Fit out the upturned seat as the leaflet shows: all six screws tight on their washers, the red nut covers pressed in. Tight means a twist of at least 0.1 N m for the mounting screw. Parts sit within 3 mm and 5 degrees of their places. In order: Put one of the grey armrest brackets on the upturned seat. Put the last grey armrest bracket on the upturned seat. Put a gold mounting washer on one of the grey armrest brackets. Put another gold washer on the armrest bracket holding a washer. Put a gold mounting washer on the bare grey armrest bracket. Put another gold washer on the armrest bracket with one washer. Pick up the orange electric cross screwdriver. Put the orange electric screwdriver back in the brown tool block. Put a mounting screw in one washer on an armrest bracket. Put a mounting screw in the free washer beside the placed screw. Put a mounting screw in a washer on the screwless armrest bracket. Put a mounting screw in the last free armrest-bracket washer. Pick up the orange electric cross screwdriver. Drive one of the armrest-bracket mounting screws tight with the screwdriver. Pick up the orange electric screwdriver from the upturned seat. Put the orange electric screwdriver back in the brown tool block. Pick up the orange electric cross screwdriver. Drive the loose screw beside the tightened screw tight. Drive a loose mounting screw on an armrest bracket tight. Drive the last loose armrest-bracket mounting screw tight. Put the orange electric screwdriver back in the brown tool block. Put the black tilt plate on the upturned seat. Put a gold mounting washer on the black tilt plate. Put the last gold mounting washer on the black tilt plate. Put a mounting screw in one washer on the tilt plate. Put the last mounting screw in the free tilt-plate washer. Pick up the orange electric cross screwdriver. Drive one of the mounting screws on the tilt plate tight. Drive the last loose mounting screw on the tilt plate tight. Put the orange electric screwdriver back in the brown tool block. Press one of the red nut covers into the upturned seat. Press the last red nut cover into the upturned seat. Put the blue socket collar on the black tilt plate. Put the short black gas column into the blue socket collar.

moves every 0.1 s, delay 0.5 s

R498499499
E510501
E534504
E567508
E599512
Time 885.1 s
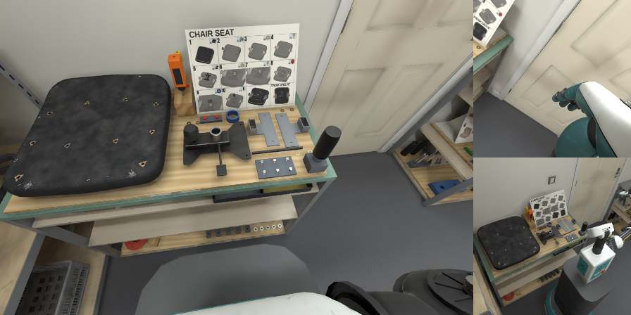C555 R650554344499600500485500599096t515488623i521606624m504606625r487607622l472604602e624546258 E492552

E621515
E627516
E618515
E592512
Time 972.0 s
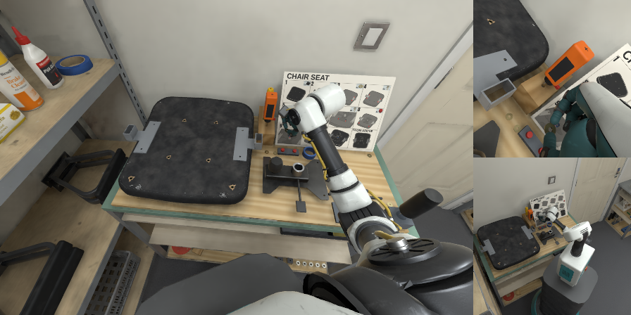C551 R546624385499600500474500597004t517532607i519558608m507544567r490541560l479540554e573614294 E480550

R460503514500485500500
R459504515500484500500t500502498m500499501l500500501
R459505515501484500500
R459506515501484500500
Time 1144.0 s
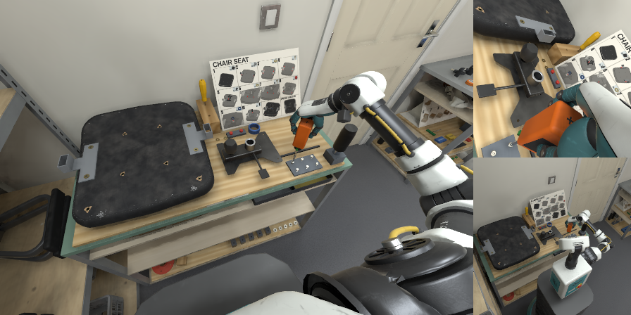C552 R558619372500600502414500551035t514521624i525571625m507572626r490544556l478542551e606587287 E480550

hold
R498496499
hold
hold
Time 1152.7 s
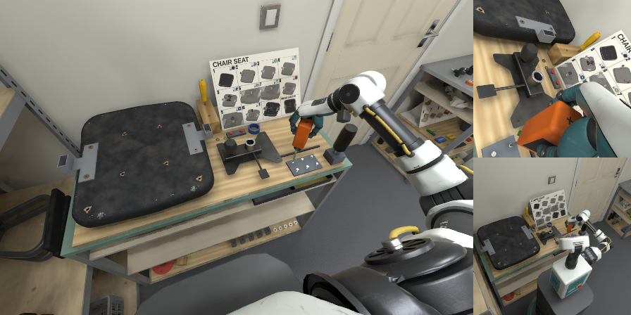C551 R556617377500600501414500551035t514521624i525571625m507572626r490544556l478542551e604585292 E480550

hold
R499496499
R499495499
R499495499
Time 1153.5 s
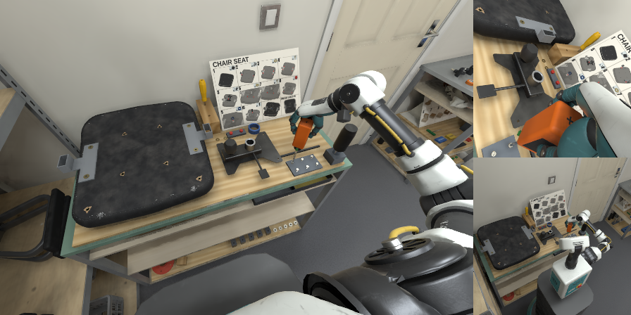C551 R556617377500600501414500551035t514521624i525571625m507572626r490544556l478542551e604585292 E480550

hold
R499495499
hold
R499495499
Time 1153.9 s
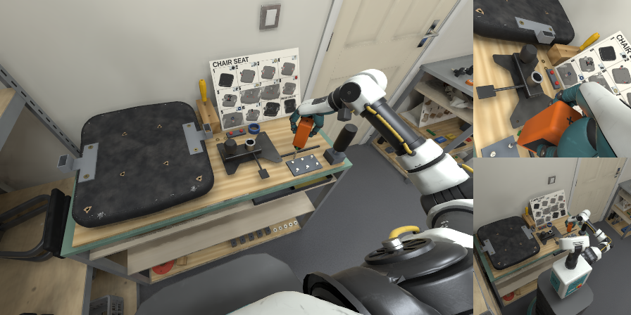C551 R556616377500600501414500551035t514521624i525571625m507572626r490544556l478542551e604585292 E480550

R499495499
R499495499
R499495499
R499495499
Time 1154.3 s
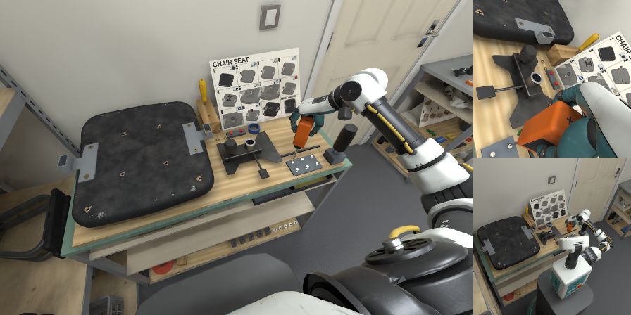C551 R556615377500600501414500551035t514521624i525571625m507572626r490544556l478542551e604584292 E480550

R499495499
hold
R499495499
R499495499
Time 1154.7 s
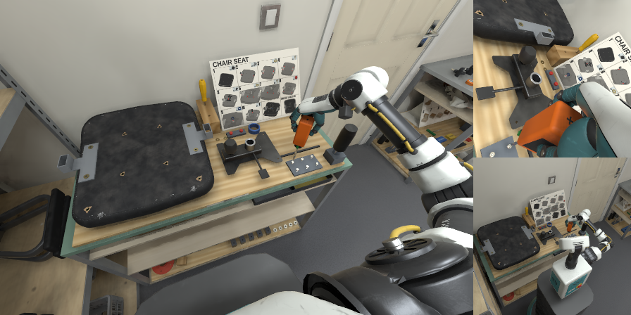C551 R556614377500600501414500551035t514521624i525571625m507572626r490544556l478542551e604584292 E480550

R499495499
R499496499
R499495499
R499495499
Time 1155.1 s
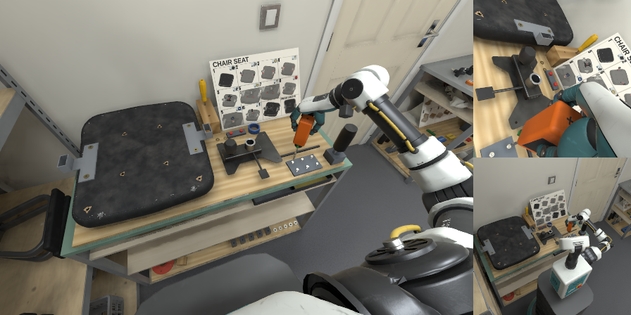C551 R556614377500600501414500551035t514521624i525571625m507572626r490544556l478542551e604584292 E480550

hold
hold
hold
hold
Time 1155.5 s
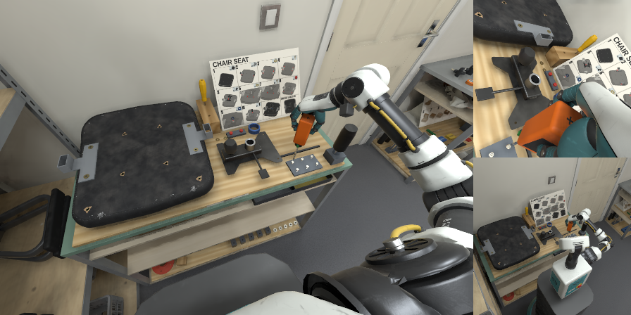C551 R556613377500600501414500551035t514521624i525571625m507572626r490544556l478542551e604583293 E480550

R499497499
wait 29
R499496499
R499495499
R499493499
R499493498
R499493498
R499493499
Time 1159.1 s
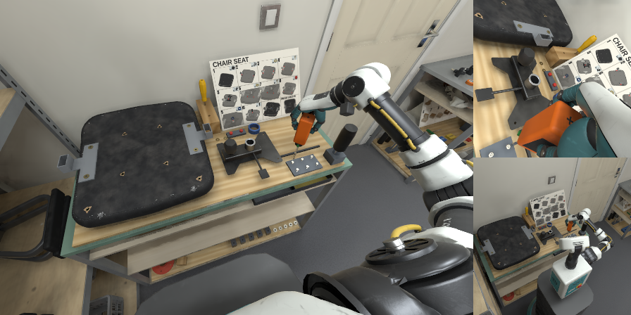C551 R556612377500600501414500551035t514521624i525571625m507572626r490544556l478542551e604583293 E480550

R499493499
R499493499
R499493499
R500493499
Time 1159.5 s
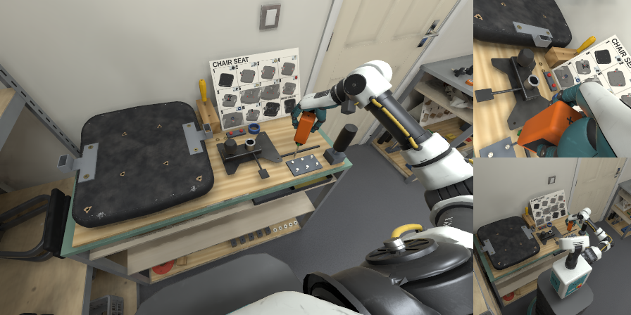C551 R556611377501600501414500551035t514521624i525571625m507572626r490544556l478542551e605582293 E480550

R500493499
R499493499
R499494499
hold
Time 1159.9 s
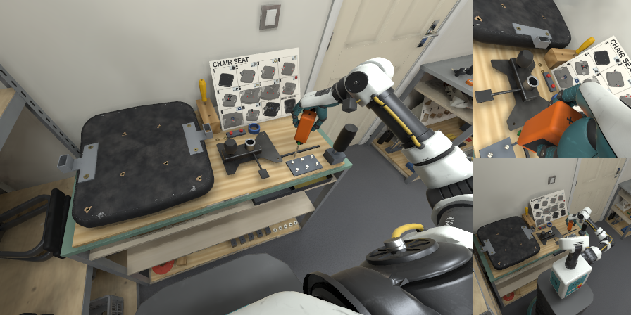C551 R556609377500600501414500551035t514521624i525571625m507572626r490544556l478542551e605581293 E480550

R499497499
hold
hold
hold
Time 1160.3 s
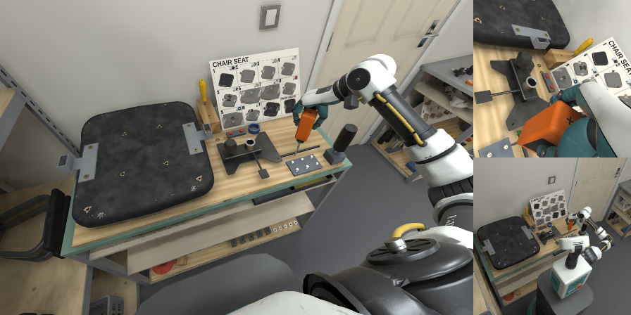C551 R556607377500600501414500551035t514521624i525571625m507572626r490544556l478542551e605580293 E480550

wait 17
R499500499
R499504500
R500509502499500501500
R500511503498500501500
R500511504498500501500
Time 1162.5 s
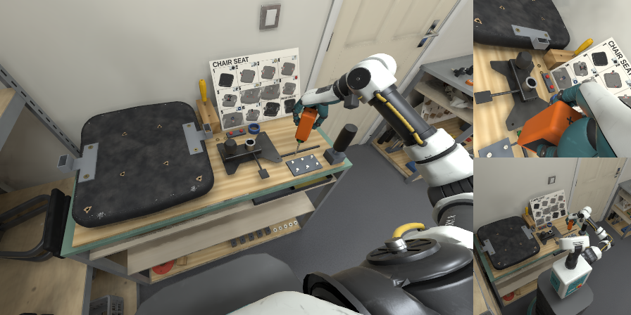C551 R556607377500600501414500551035t514521624i525571625m507572626r490544556l478542551e605580294 E480550

R501510503499500501500
R501507501
R499504499
R498501498
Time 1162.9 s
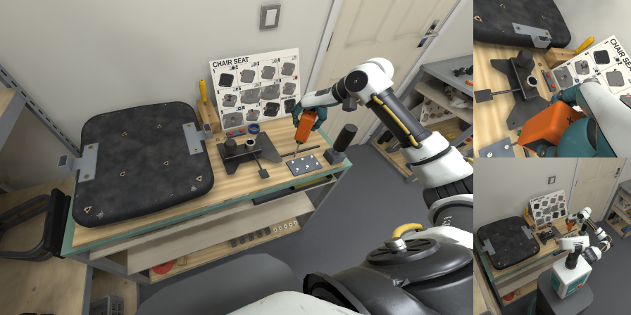C551 R556610378500600500414500551035t514521624i525571625m507572626r490544556l478542551e604582294 E480550

hold
hold
hold
R500497499
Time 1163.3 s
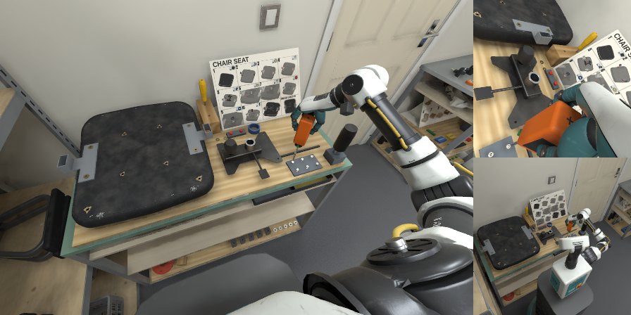C551 R557615379498600499414499551035t514521624i525571625m507572626r490544556l478542551e601586294 E480550

R500497498
R500496497
hold
hold
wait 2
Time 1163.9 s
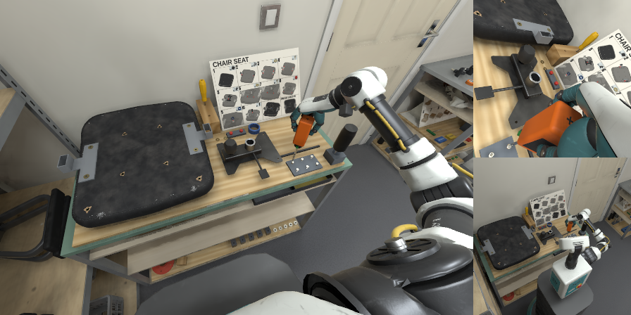C551 R556616379499600499414499551035t514521624i525571625m507572626r490544556l478542551e601587294 E480550

hold
R500498498
R500499498
R500500499
R499499499
R499499499
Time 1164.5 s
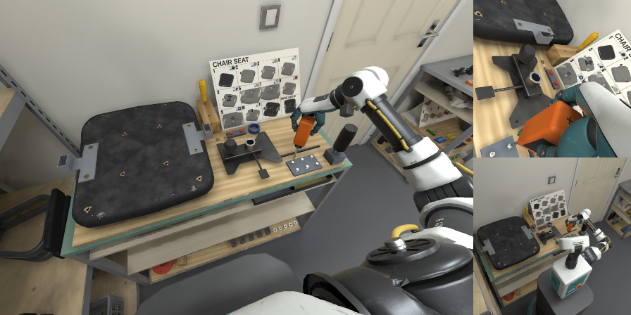C551 R557615378499600499414499551035t514521624i525571625m507572626r490544556l478542551e602586294 E480550

R499499499
R499500499
hold
R499499498
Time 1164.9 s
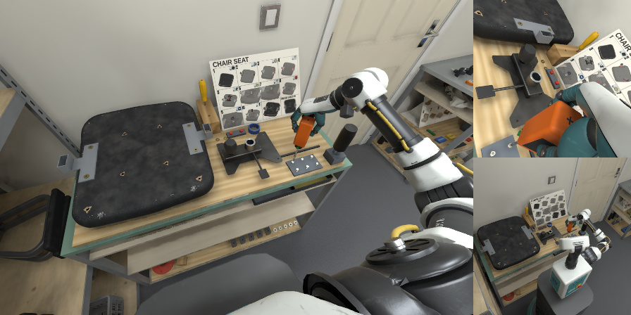C551 R557616378498600499414499551035t514521624i525571625m507572626r490544556l478542551e602586293 E480550

R499499499
R499500499
hold
hold
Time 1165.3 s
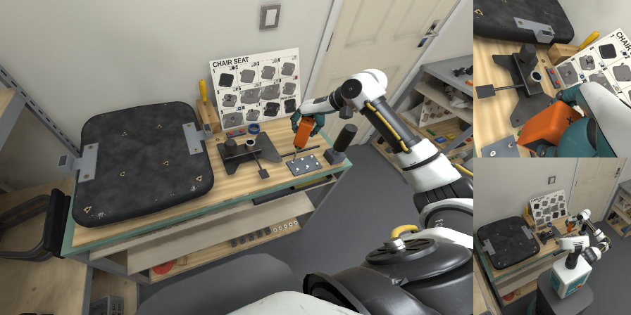C551 R557617378499600499414499551035t514521624i525571625m507572626r490544556l478542551e602586293 E480550

R499499499
hold
hold
hold
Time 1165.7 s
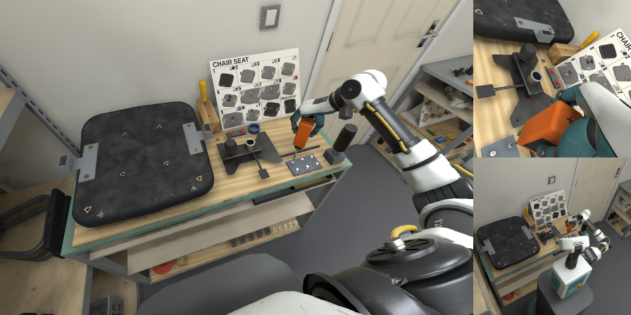C552 R559619374499600499414499551035t514521624i525571625m507572626r490544556l478542551e604589288 E480550

R499498499
R499497499
hold
R499496499
R499495499
hold
R499494499
R499494499
R499494499
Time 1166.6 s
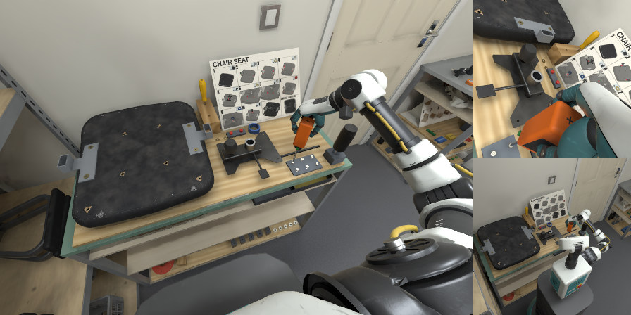C551 R557617378499600499414499551035t514521624i525571625m507572626r490544556l478542551e602586293 E480550

R499494499
R499494499
R499493499
R499493499
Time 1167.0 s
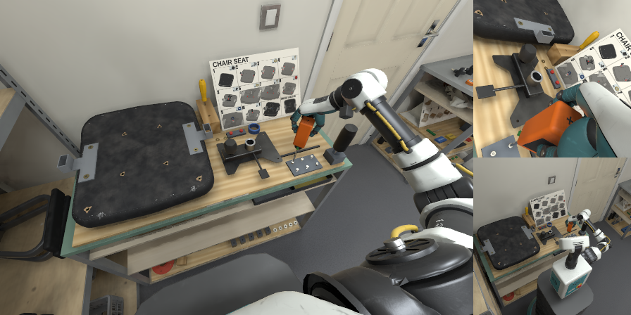C551 R557616378499600499414499551035t514521624i525571625m507572626r490544556l478542551e602586293 E480550

R499492499
R499493499
R500493499
hold
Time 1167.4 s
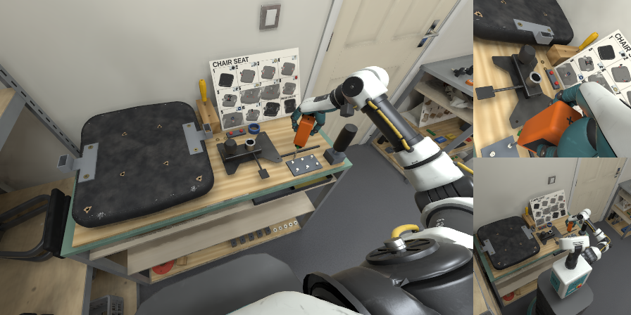C551 R557615378499600499414499551035t514521624i525571625m507572626r490544556l478542551e602586293 E480550

R499496499
hold
hold
hold
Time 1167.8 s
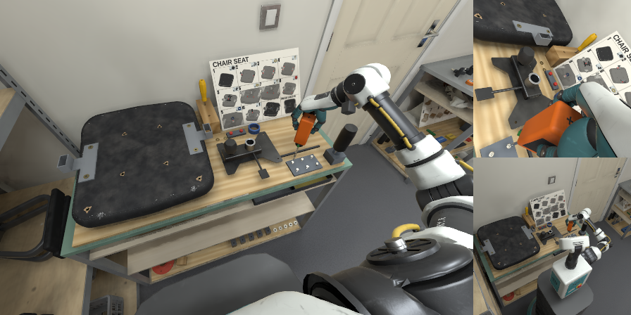C551 R557613378499600499414499551035t514521624i525571625m507572626r490544556l478542551e603585294 E480550

R499490500
R499482501
R499471503500501500500
R498465504500503500500
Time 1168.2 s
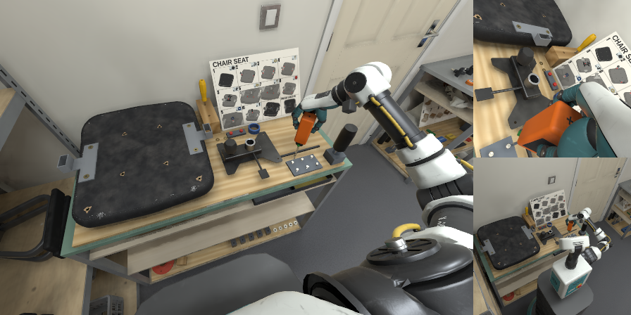C551 R557613378499600499414499551035t514521624i525571625m507572626r490544556l478542551e603584294 E480550

R496465507500508500500
R495469509500513500500
R495474510500516500500
R495479510500516500500
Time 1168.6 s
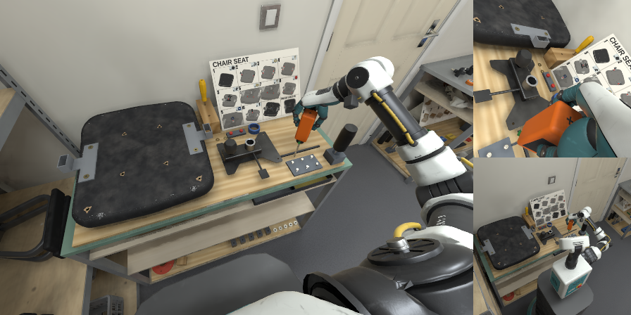C551 R557608379498600499414499551035t514521624i525571625m507572626r490544556l478542551e602584295 E480550

R495482510500516500500
R494484510500516499500
R494485510500516499500
R494485509500516499500
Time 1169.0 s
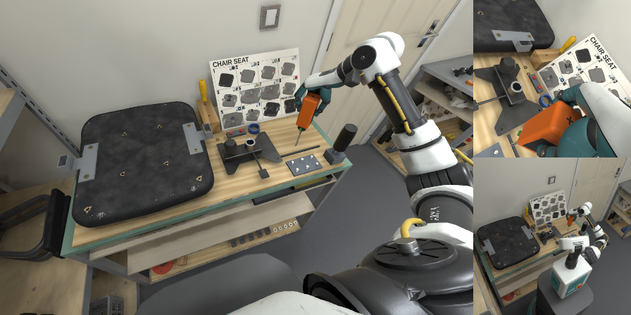C551 R556596382498600499422499562035t514521624i525571625m507572626r490544556l478542551e599583300 E480550

R495486509500514499500
R496488506501512499500
R498490504501509500500
R499492503500507500500
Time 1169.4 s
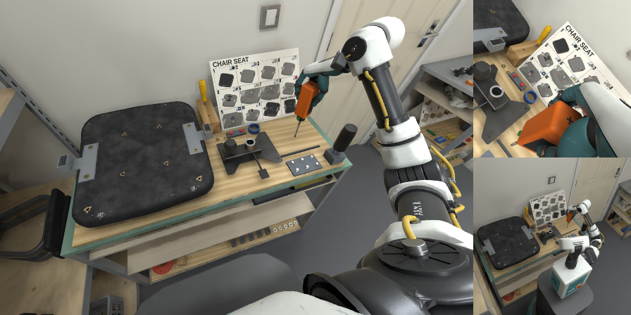C551 R554590387498600499438500578035t514521624i524571625m507572626r490544556l478542551e591587306 E480550

hold
hold
R499497499
hold
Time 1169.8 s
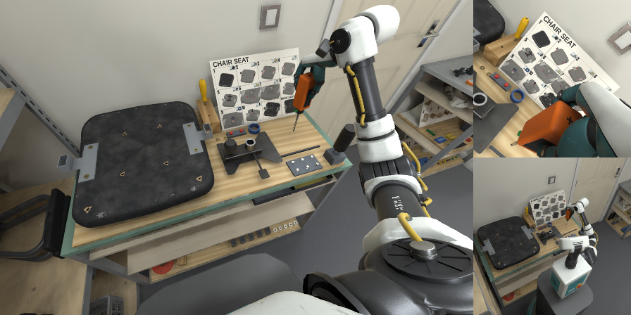C551 R553586391499600500454500589035t514521624i524571625m507572626r490544556l478542551e581590312 E480550

hold
B500500503
B502499512
B504498526
B506497539
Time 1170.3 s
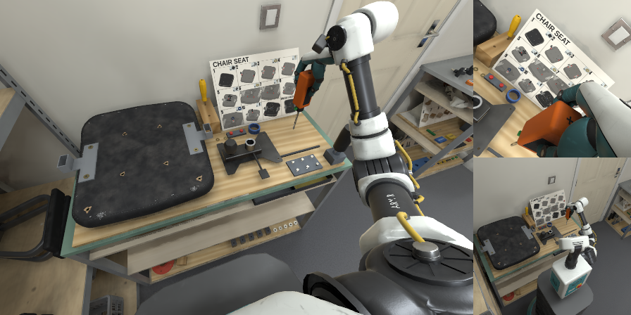C551 R553585392498600499458500591035t514521624i524571625m507572626r490544556l478542551e578591314 E480550

B507496549
B508495560
B509495567
B511494572
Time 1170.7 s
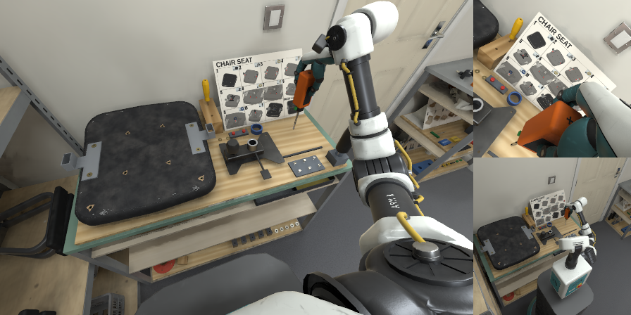C551 R551584392498600500457500590035t514521624i524571625m507572626r490544556l478542551e578591314 E480550

B511494573
B510495573
B510495570
B510495564
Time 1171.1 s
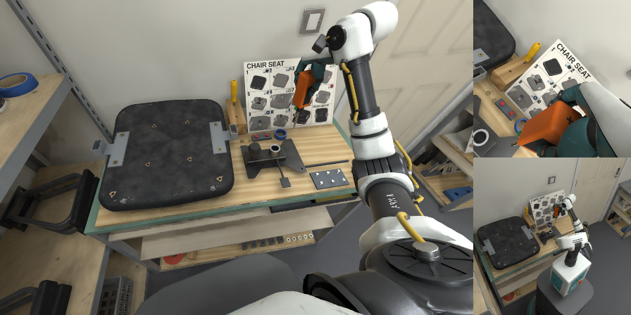C552 R548588390498600499456500590035t514521624i524571625m507572626r490544556l478542551e576594310 E480550

B508495557
B506496547
R500497496501500500500 B505497535
B503499522
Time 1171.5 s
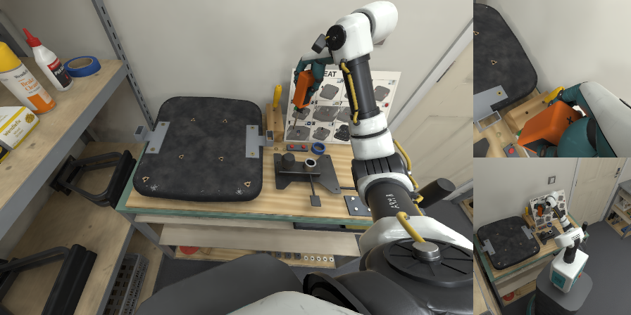C552 R553586388498600499457500590035t514521624i524571625m507572626r490544556l478542551e580592308 E480550

B501500510
hold
hold
hold
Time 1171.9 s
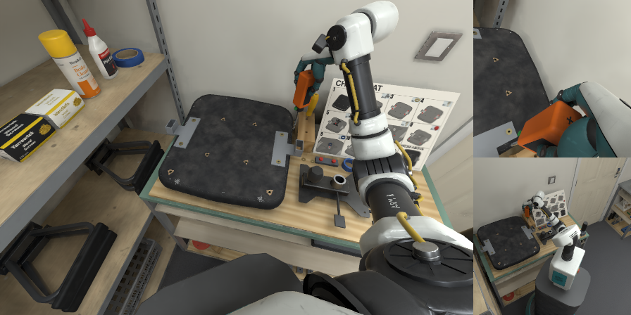C551 R553587386499600499457500590035t514521624i524571625m507572626r490544556l478542551e580593306 E480550

hold
hold
hold
hold
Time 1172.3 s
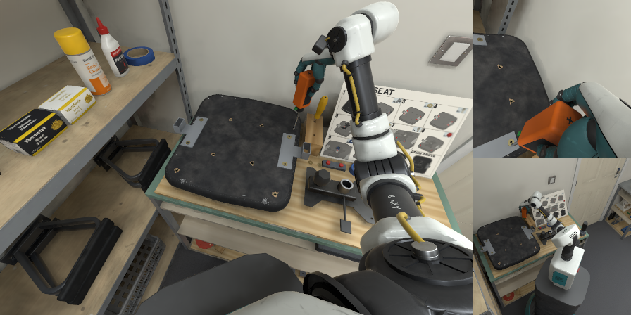C552 R552591384499600500459499591035t514521624i524571625m507572626r490544556l478542551e577597305 E480550

R503497500500503500500
R508498502500506500500
R514499505500510500500
R518500506500513500500
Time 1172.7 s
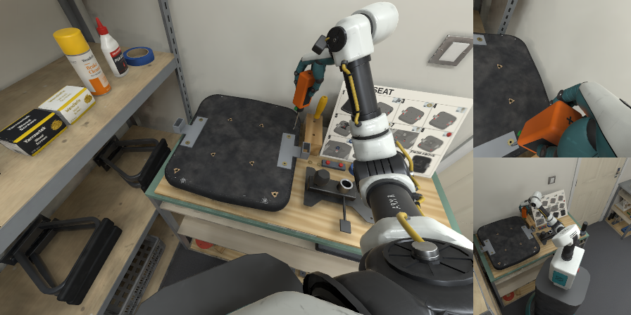C552 R552591384499600500459499591035t514521624i524571625m507572626r490544556l478542551e576597306 E480550

R520500506501515500500
R521499507501516500500
R522499508500516500500
R522500508500516500500
R522501507500517500500
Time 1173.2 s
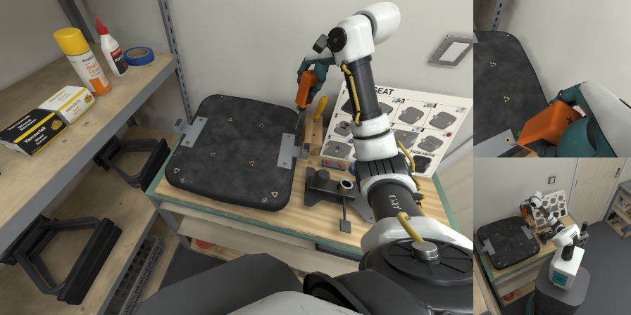C552 R555591385498600500466500594035t514521624i524571625m507572626r490544556l478542551e577597306 E480550

R522501507500516500500
R522502506501516500500
R522505507501516500500
R520512507500514500500
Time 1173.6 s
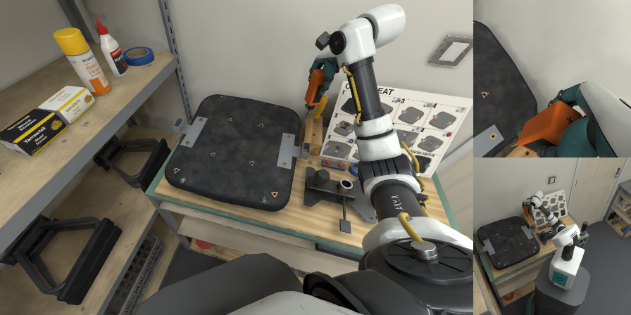C552 R564592389498600501487499599035t514521624i524571625m507572626r490544556l478542551e578596305 E480550

R515518506500511500500
R507521504500507499500
R501520502
R499515500
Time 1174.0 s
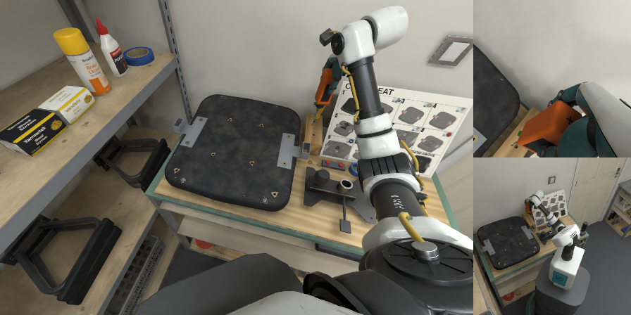C552 R574594392497600501511499599035t514521624i524571625m507572626r490544556l478542551e578596305 E480550

R500511499
R500504499
hold
hold
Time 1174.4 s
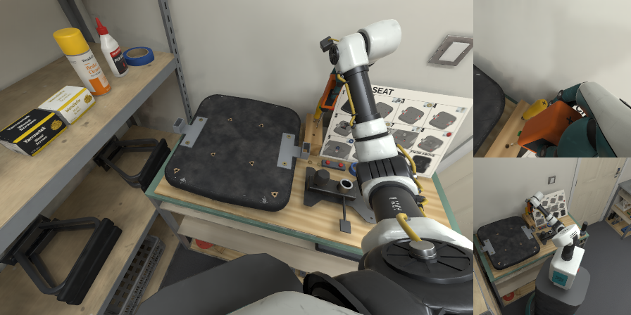C552 R580602395498600501527499596035t514521624i524571625m507572626r490544556l478542551e577598304 E480550

hold
hold
hold
R498496498
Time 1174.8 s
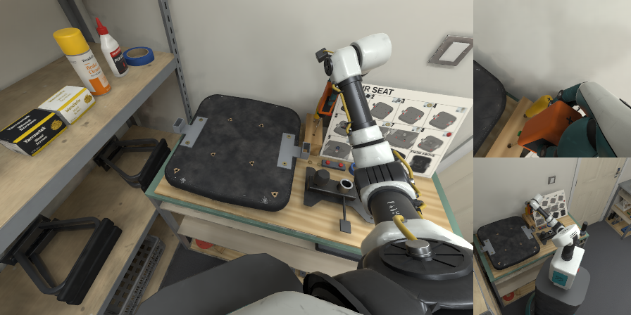C552 R581608396498600501527499596035t514521624i524571625m507572626r490544556l478542551e578601302 E480550

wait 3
R499498498
R500500499
R500501499
R500502499
